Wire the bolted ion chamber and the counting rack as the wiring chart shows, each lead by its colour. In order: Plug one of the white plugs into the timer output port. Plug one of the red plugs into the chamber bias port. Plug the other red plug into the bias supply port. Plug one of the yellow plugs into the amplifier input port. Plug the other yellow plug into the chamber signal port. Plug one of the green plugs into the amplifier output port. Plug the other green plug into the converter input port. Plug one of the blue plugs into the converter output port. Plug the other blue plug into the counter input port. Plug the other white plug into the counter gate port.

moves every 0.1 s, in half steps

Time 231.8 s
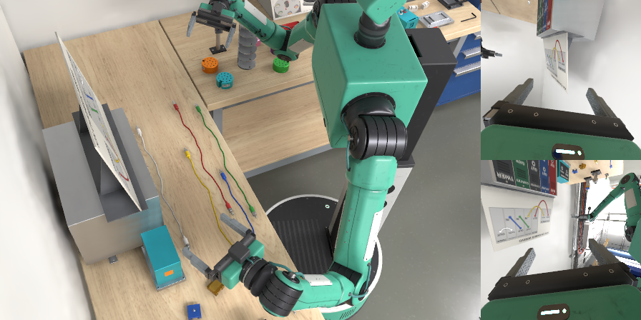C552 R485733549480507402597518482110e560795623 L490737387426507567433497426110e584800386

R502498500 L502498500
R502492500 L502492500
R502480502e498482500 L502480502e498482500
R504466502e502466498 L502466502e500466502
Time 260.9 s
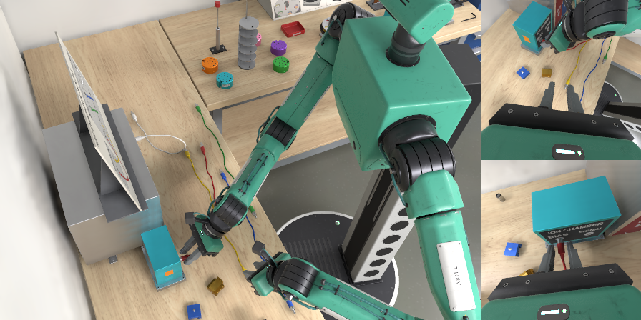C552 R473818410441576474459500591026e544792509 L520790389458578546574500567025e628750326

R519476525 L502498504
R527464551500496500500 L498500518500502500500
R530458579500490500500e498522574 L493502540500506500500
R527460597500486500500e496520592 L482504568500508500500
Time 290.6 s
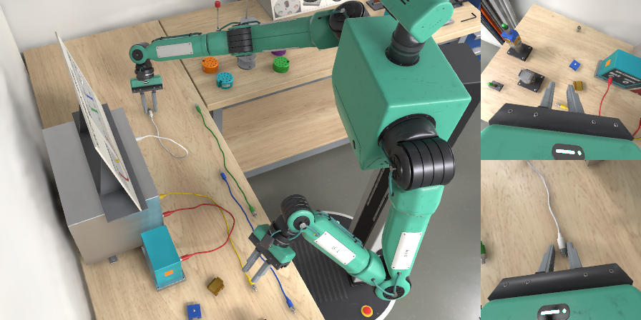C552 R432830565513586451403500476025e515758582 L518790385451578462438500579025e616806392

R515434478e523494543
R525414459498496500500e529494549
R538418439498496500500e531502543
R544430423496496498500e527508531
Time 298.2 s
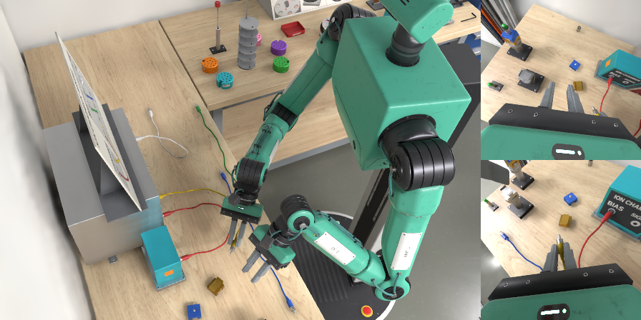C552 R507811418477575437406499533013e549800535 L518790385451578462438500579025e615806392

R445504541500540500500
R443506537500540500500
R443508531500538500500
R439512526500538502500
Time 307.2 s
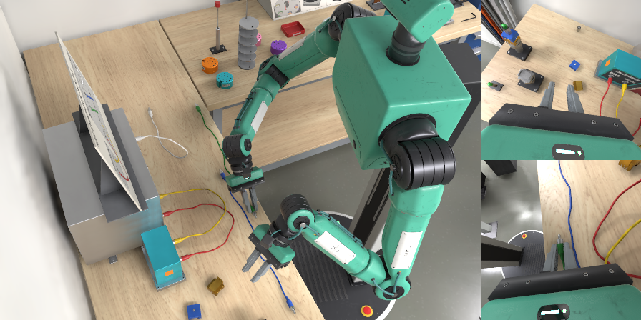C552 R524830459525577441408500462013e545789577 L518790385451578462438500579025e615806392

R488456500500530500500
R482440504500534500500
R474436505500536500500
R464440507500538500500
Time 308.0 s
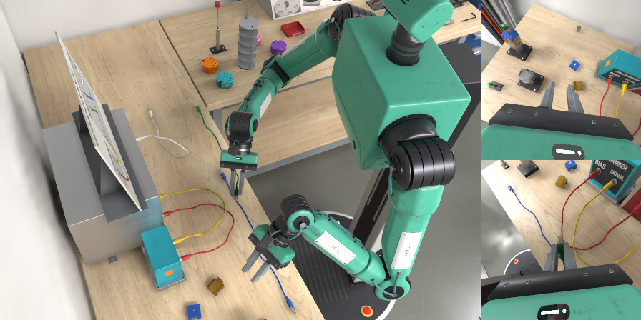C552 R508809461492577437401500513012e547789579 L518790385451578462438500579025e615806392

R436464514500538500500
R434470512500538500500
R434476512500538500500
R432480512500538500500
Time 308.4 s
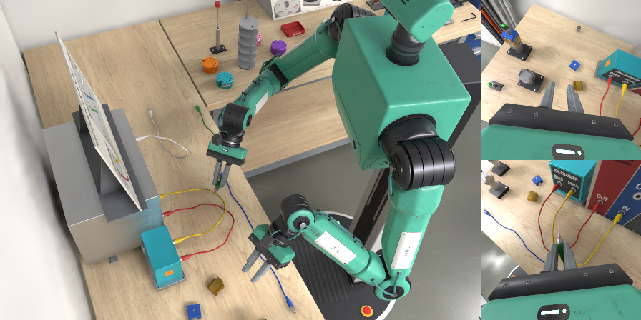C552 R494803464475577442408500540013e545790576 L518790385451578462438500579025e615806392

R430484514500538502500
R430488510500538502500
R428494508500538500500
R428496506500536500500
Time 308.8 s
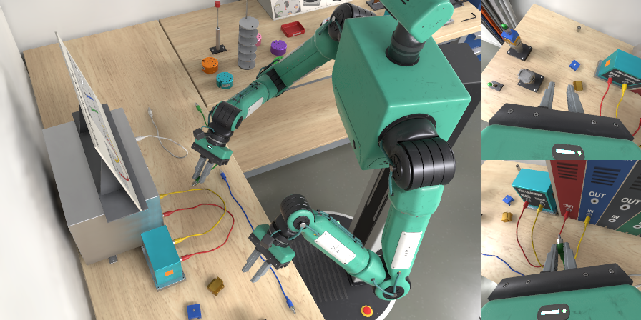C552 R478800466459577451423500564013e543792569 L518790385451578462438500579025e615806392

R428502504500538502500
R430506500500538502500
R436508494500538500500
R446508493500536500500
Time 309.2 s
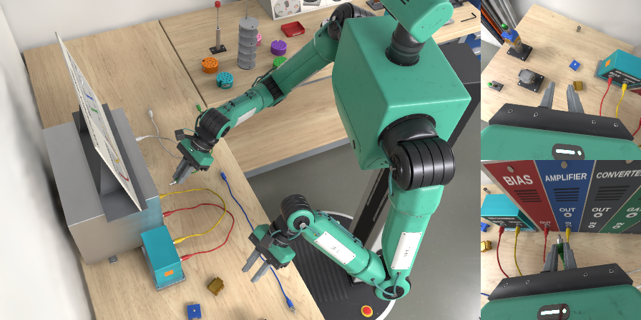C552 R463802466447577464443500582013e540793558 L518790385451578462438500579025e615806392

R460508493500532500500
R478504495500526502500
R490500498500516502500
hold
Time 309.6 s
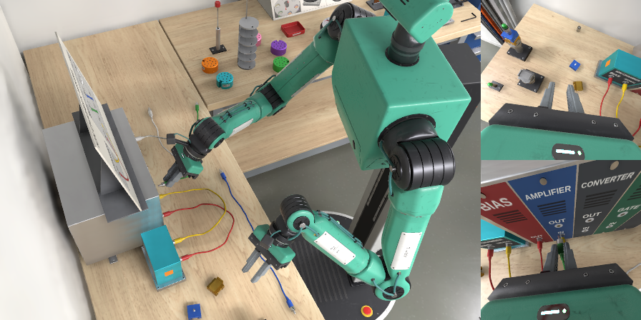C552 R457803465441577475460499592013e540794550 L518790385451578462438500579025e616806392

hold
hold
R494500498
R486500496
R482498494
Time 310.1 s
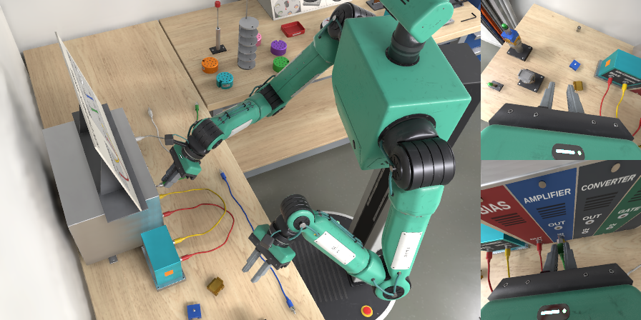C552 R455803464441576474460500592013e539794549 L518790385451578462438500579025e616806392

R484498496
R486498496
R488498496
R488498494
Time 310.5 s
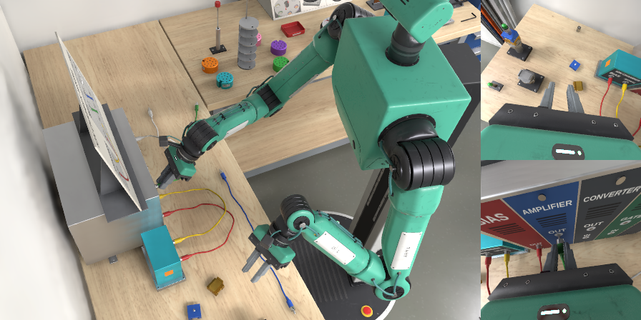C552 R452803463441577474460500592013e537793547 L518790385451578462438500579025e616806392

R484498494
R480498491
R480498491
R482498492
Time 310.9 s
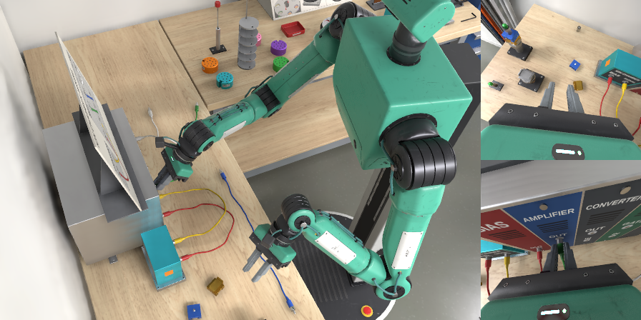C552 R450803462442577475460499592013e535792545 L518790386450578462438500579025e615806392

R490498496
R496498500
R502498502
R504498502
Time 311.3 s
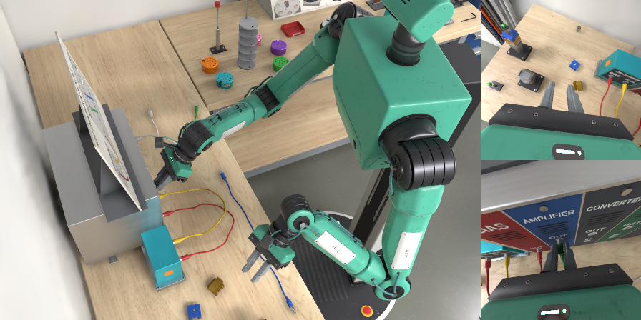C552 R450803462442577475460500592013e535792546 L518790385451578462438500579025e615806392

R504498502
R504498502
hold
hold
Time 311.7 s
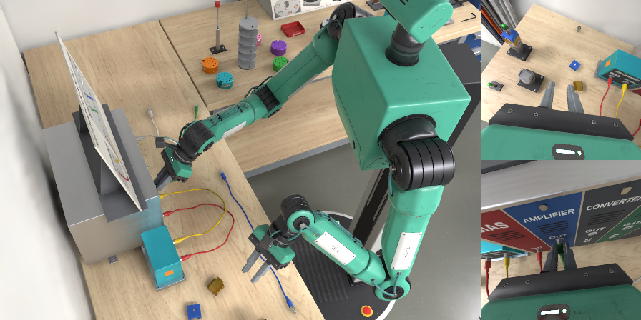C552 R450803462441576474460500592013e536792546 L518790385451578462438500579025e616806392

R502498502500500500512
R504498502
R510492506
R516484512500502500500
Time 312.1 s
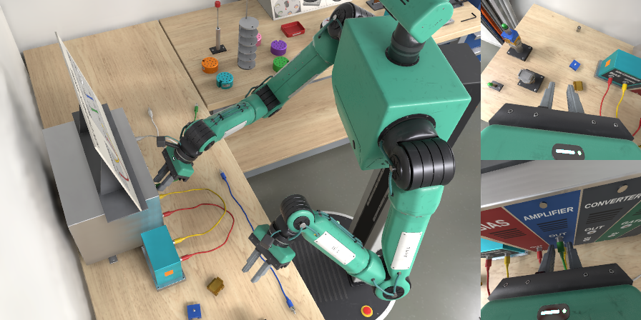C552 R451802463441577475460500592025e536792546 L518790385451578462438500579025e616806392

R523476531500510500500
R531474551500520500500
R530478567500530500500
R526484573500536500500
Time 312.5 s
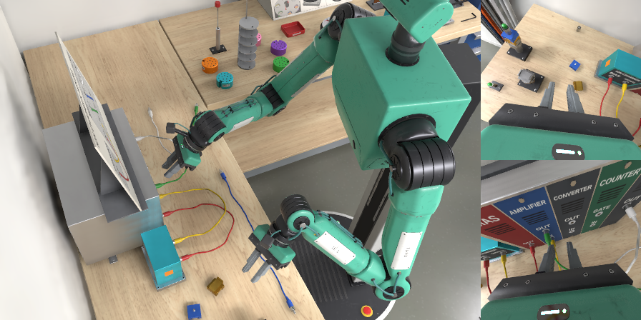C552 R456798474437576484476500597025e540795550 L518790385450578462438500579025e616806392

R522490577500538498500
R518494577500538498500
R516498578500540500500
R516500580500540500500
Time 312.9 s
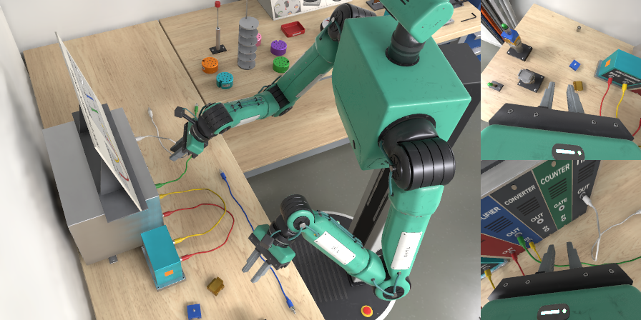C552 R460797490436577502504500600025e546798553 L518790385451578462438500579025e616806392

R514502580500538500500
R514504580502538500500e518506516
R514506578502538500500e516504516
R512506578500538500500
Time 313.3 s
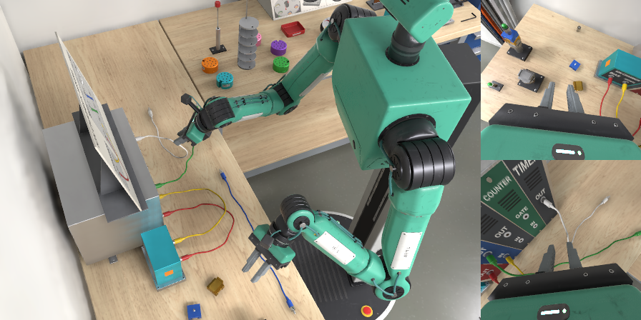C552 R463798507439577520531500595025e551799557 L518790385451578462438500579025e615806392

R512508578500538500500
R514510578500538500500
R514512578502538500500
R512512578502538500500
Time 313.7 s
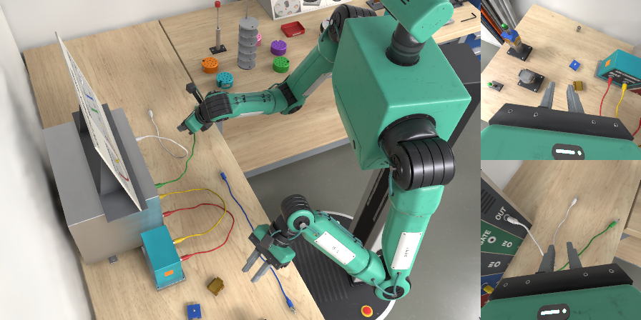C552 R465800523446576536556500583025e556801559 L518790385450578462438500579025e615806392

R512514576500538498500e510502510
R512514576500538500500e510500510
R514516574500538500500e512502508
R514520572500538500500
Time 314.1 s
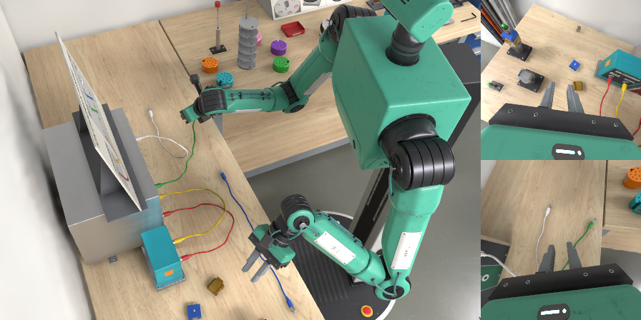C552 R468804539459577549577500564025e559801561 L518790385451578462438500579025e615806392

R512522572500538500500
R512524570500538500500
R514526570502538500500
R514530566502538500500
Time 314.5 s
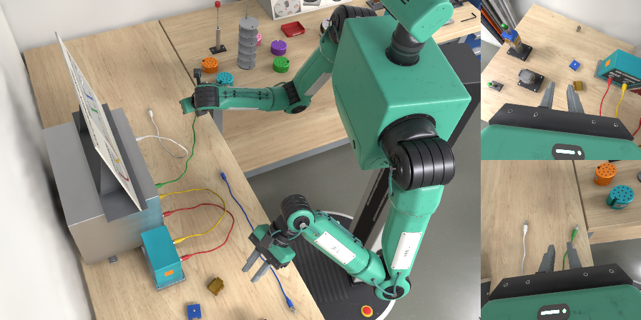C552 R470810555474577559592500540025e562802561 L518790385451578462438500579025e615806392

R512536564500538500500e502500500
R510542558500538500500
R511546548500538500500
R511546536500536500500e497506466
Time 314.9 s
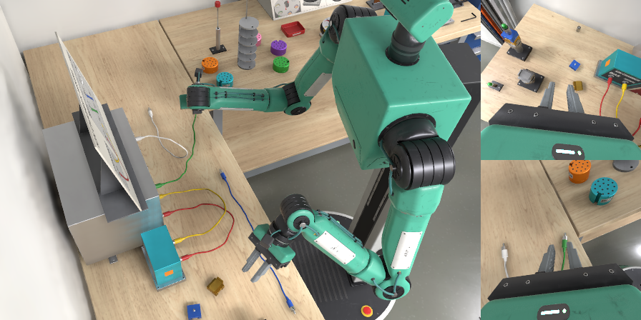C552 R472820566492577564599500513025e562803560 L518790386451578462438500579025e616806392

R507534522500532500500e493508448
R506520510500524500500e491506444
R506508502500514500500e493504464
R504502500e496500486
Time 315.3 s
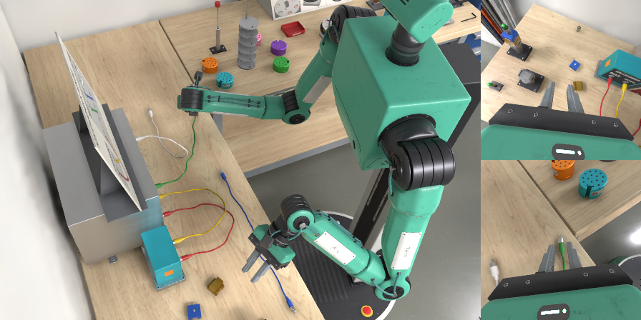C552 R473824568502577564600500498025e562804550 L518790385451578462438500579025e615806392

hold
hold
R502504506
R502510510e502502486
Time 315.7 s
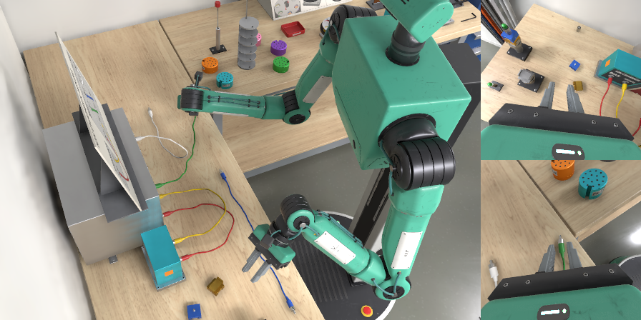C552 R473825569501577564600500498025e562804550 L518790385451578462438500579025e616806392

R502520512500502500500e505504472
R502526510e505504478
R500524506
R502516502
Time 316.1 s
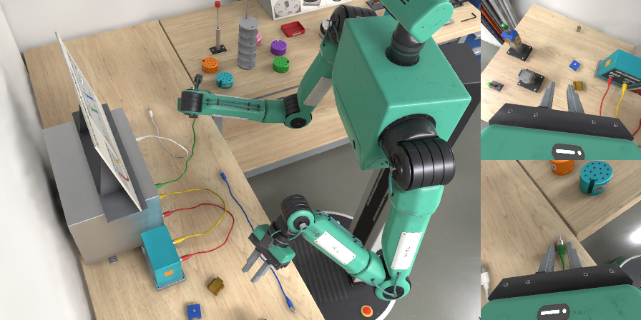C552 R473830571502577564600500497025e563805546 L518790385451578462438500579025e616806392

hold
hold
R502502500500502500476
hold
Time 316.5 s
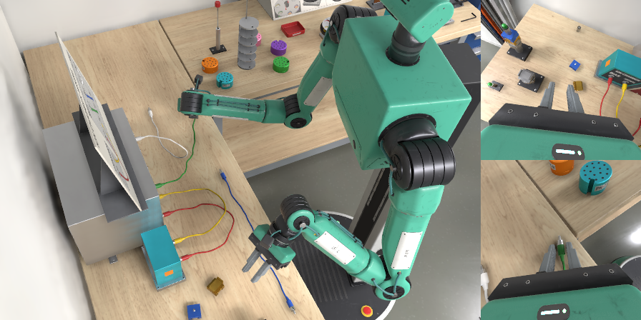C552 R473830571503576565600499496013e563805546 L518790385450578462438500579025e616806392

hold
hold
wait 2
R498490500498488502500
R498476494498478502500
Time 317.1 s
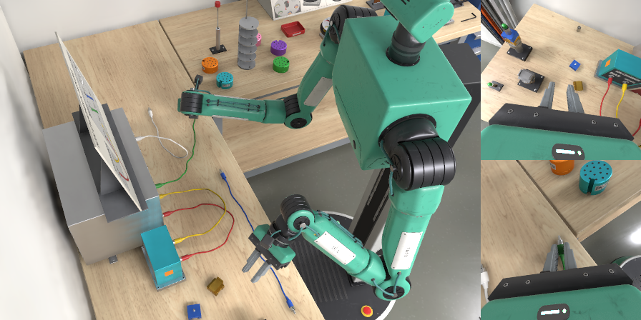C552 R473829570500577564600500499013e564805546 L518790385451578462438500579025e615806392

R500456484500470500500
R501442470500464500500
R501440458500462500500
R501442450500462500500e508500518
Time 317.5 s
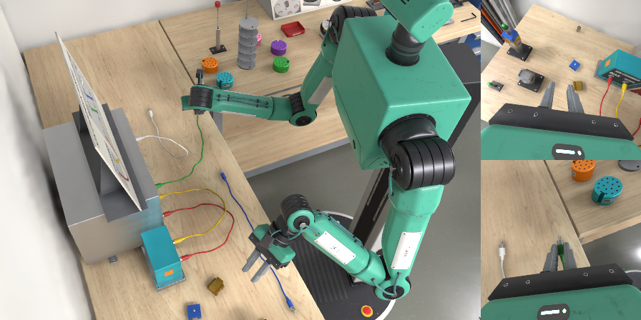C552 R473819564484577562597500524013e568806550 L518790385450578462438500579025e615806392

R501450444502464500500
R500454438500462500500
R500458434500462500500
R498462434500462500500
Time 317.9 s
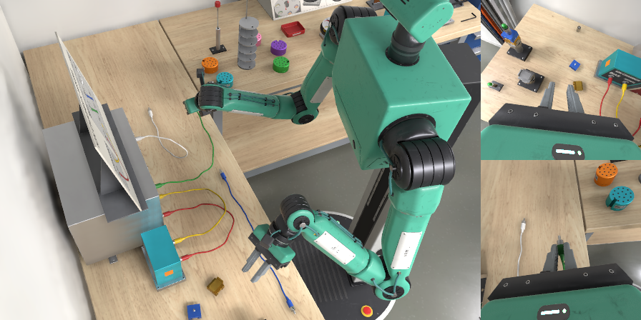C552 R472809552468577556587500550013e569806552 L518790385451578462438500579025e615806392

R498468430500462500500
R496470428500462500500e492498502
R496476426500464500500e490498500
R496480424500462500500e490498498
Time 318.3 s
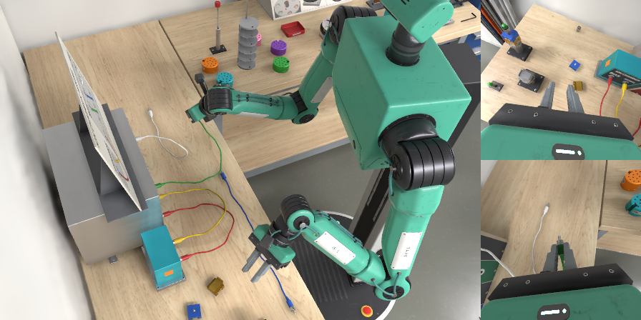C552 R471803536454577545570499572013e567805552 L518790385451578462438500579025e615806392

R494484420498462500500e490498494
R492488422498462500500e486498494
R490494422498462500500e486498494
R488498422500462502500
